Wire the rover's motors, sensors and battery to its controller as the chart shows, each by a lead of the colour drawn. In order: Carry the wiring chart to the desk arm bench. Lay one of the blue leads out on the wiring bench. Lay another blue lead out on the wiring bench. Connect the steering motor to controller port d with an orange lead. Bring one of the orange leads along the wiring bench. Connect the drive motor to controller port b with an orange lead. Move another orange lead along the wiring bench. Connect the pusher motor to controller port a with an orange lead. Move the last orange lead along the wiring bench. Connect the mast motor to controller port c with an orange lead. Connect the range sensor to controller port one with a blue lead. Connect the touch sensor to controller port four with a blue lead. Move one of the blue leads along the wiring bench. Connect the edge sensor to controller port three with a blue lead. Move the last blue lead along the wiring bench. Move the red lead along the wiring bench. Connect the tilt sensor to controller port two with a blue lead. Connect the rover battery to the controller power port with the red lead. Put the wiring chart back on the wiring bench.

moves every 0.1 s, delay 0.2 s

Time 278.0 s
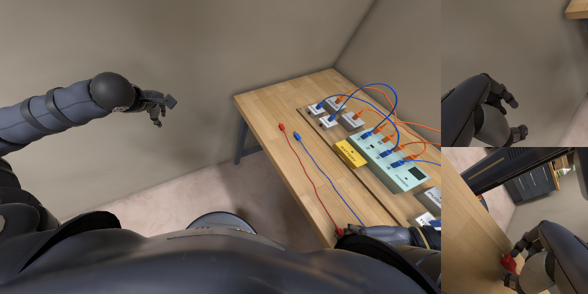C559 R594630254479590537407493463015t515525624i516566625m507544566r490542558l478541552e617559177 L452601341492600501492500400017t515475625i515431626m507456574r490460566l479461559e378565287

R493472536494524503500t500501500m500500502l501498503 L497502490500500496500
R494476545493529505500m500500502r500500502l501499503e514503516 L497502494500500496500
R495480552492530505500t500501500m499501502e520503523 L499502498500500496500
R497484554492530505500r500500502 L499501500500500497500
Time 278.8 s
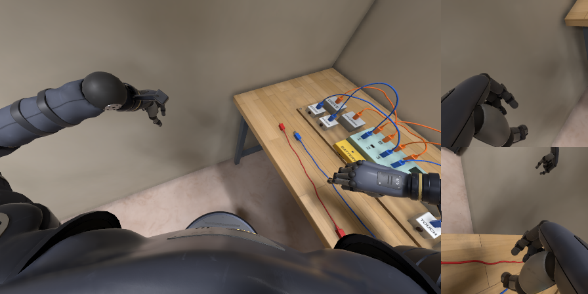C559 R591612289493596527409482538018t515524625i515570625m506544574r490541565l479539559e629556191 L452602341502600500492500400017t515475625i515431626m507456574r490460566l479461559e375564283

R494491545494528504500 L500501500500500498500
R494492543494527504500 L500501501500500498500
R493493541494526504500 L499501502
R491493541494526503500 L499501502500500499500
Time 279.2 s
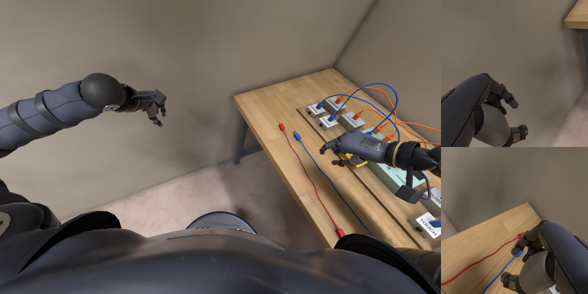C559 R588608309496598518434484574017t515524625i515570625m506543574r490541565l479539559e638552209 L452602341505600500492500400017t515475625i515431626m507456574r490460566l479461559e375564281

R488494538493527503500 L500501501500500498500
R480493529493528503500 L499500499
R473493520493529503500 L499500497500500499500
R469494512493528503500 L499501494500500498500
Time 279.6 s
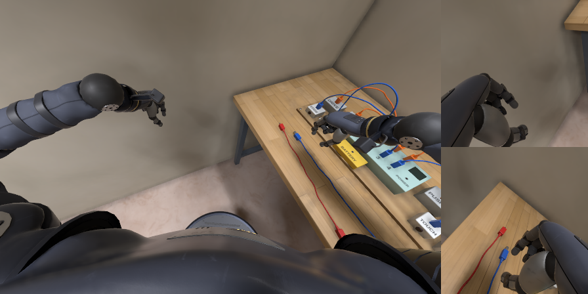C559 R583605325495600508469491595017t515524625i515570625m506543574r490541565l479539559e642550231 L451603342507600500492500400017t515475625i515431626m507456574r490460566l479461559e374564280

R472495508494525503500 L499501492
R483496504497515502500e493494530
hold
R500500500500501500500
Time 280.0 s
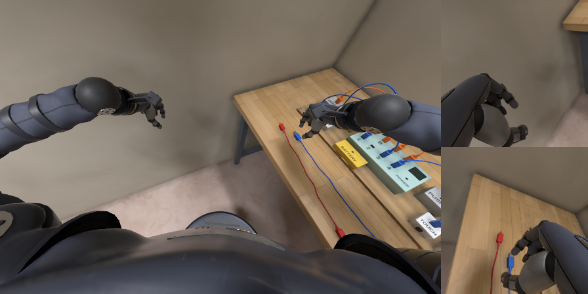C559 R571603329492600501508500600017t515524625i515570625m506543574r490541565l479539559e639548256 L451603339509600500492500400017t515475625i515431626m507456574r490460566l479461559e373563277

hold
hold
hold
B500500495
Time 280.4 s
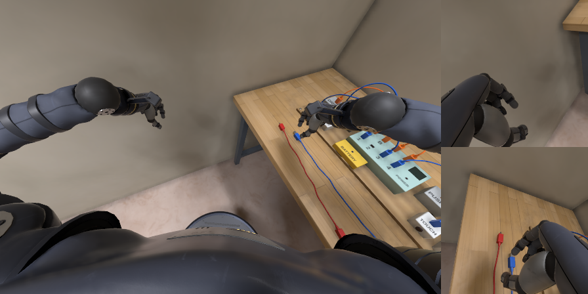C559 R571603330492600501509500600017t515524625i515570625m506543574r490541565l479539559e639547257 L451603339509600500492500400017t515475625i515431626m507456574r490460566l479461559e373563277

B500500486
B500500475
R501500499 L501500500 B500500466
R501500499 B500500457
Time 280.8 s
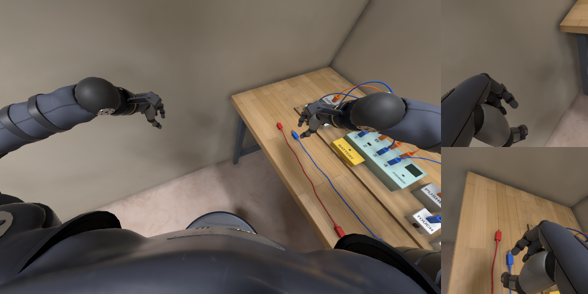C559 R571603329492600501508500600017t515524625i515570625m506543574r490541565l479539559e639547258 L451603339509600500492500400017t515475625i515431626m507456574r490460566l479461559e372563276

L501500500 B500500449
B500500442
R501500500 L501500500 B500500436
R501500499 B500500430
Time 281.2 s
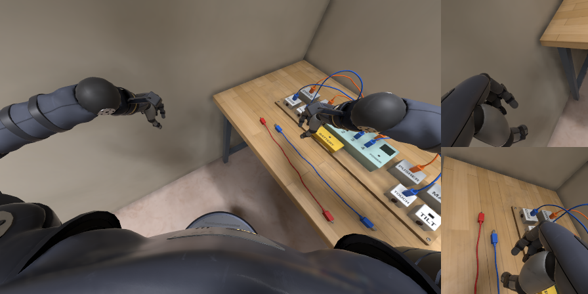C559 R571603329492600501508500600017t515524625i515570625m506543574r490541565l479539559e638547260 L451603339509600500492500400017t515475625i515431626m507456574r490460566l479461559e372563275

B500500425
B500500422
L501499500 B500500420
R500500500 B500500420
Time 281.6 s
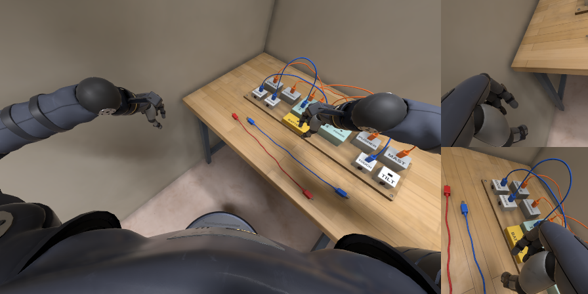C559 R571603329492600501508500600017t515524625i515570625m506543574r490541565l479539559e638547261 L452603339509600499492500400017t515475625i515431626m507456574r490460566l479461559e371563274

B500500420
B500500422
B500500424
B500500429
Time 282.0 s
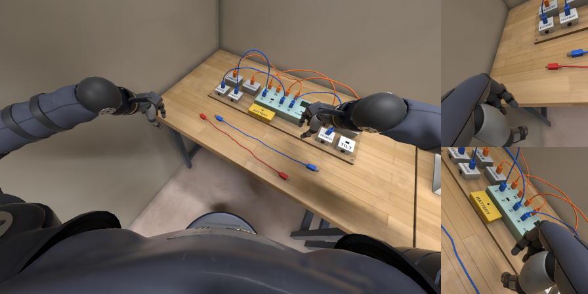C559 R571603329492600501508500600017t515524625i515570625m506543574r490541565l479539559e638547261 L452603340509600499492500400017t515475625i515431626m507456574r490460566l479461559e372563274

B500500434
L499500499 B500500441
B500500448
B500500456
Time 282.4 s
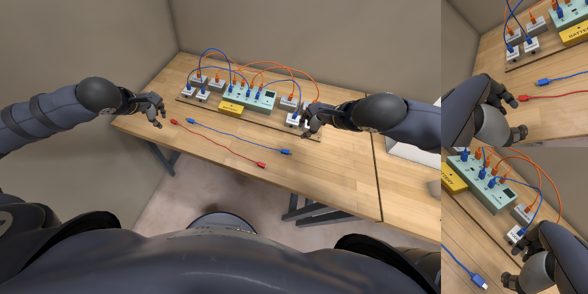C559 R571603329492600501508500600017t515524625i515570625m506543574r490541565l479539559e638547260 L452603340509600499492500400017t515475625i515431626m507456574r490460566l479461559e372563275

L499500500 B500500465
R499500501 B500500474
B500500484
L498500499
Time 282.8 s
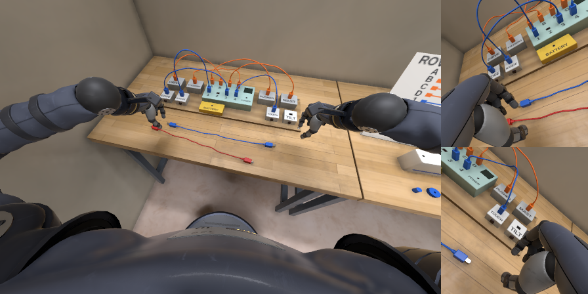C559 R571603329492600501508500600017t515524625i515570625m506543574r490541565l479539559e639548257 L451603339509600500492500400017t515475625i515431626m507456574r490460566l479461559e373563278

R499500500
hold
hold
hold
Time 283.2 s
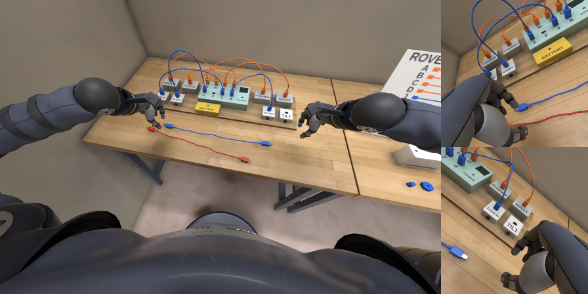C559 R571603329492600501508500600017t515524625i515570625m506543574r490541565l479539559e639548257 L451603339509600500492500400017t515475625i515431626m507456574r490460566l479461559e373563277

R493504507499501493500 L501504505501501507500
R485507513498501486500 L501508509502503514500
R480509511497501483500 L501511513503503516500
R479509504498502483500 L501512512503503516500
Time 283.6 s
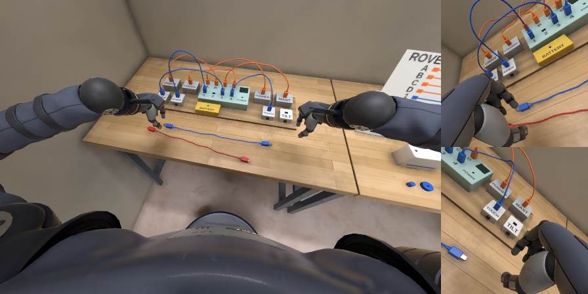C559 R569604332499600500509500600017t515524625i515570625m506543574r490541565l479539559e638547262 L451604341502600501490501400017t515475625i515431626m507456574r490460566l479461559e374564280

R480508498499501484500 L502510510503503517500
R481509497498501484500 L502509509503503517500
R481510499498502483500e459497546 L502510510503503517500
R480511501498502483500 L501512511503503517500
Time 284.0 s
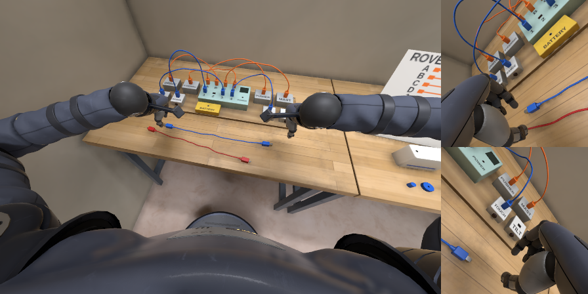C559 R562608332523597497511500599017t515524625i515570625m506543574r490541565l479539559e626546284 L451609346477597505486502401017t515475625i515431626m507456574r490460566l479461559e381569290

R480511503498501483500 L501513511503504516500
R481512502497501483500e452499534 L501512510503504516500
R482513503497501484500e448494530 L502512510503503517500
R482514504498501484500e446492526 L501513510503503517500
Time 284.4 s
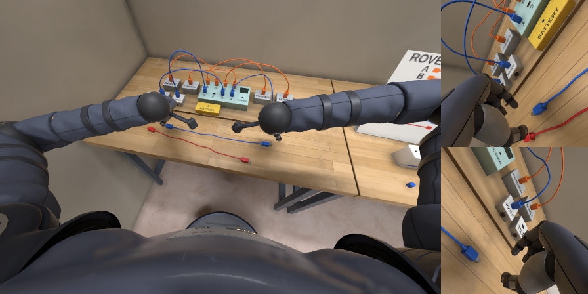C559 R554613333547588493514501599017t515524625i515570625m506543574r490541565l479539559e608547302 L450614350454588511480502402017t515475625i515431626m507456574r490460566l479461559e389573297

R483516504498501484500e448498521 L501515510503503516500
R485516503498501486500e454506516 L501515508503503514500e514505510
R490511501499501492500 L501509505502502508500
hold
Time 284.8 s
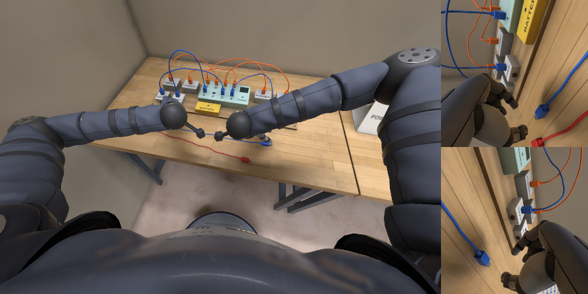C559 R547618334566574489516500599017t515524625i515570625m506543574r490541565l479539559e586544313 L450619355435574517475500403017t515475625i515431626m507456574r490460566l479461559e396575303

hold
L500500499500500500500
hold
hold
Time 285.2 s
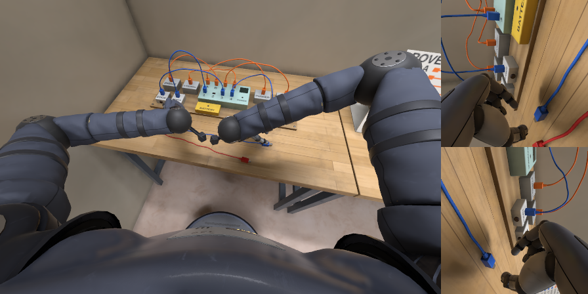C559 R546620334570571488516500599017t515524625i515570625m506543574r490541565l479539559e578547315 L450620356432571519474501403017t515475625i515431626m507456574r490460566l479461559e398577305

R500512500t500502500i500498500 L500512499499500500500t500496499i500502499
R500524499t501507499i501494499m500500499r500500499l500501499 L500524498t500492498i500506498m500500499r500500499l500499499
R500527499500500499500t500502500i500499500m500501500r500499501l500501500 L500527499t500498500i500501500m499500500r501500500l501500500
R500522500t500505499i500495499m500500499r500499500 L500522500t500496499i500503500m500500499r500500499
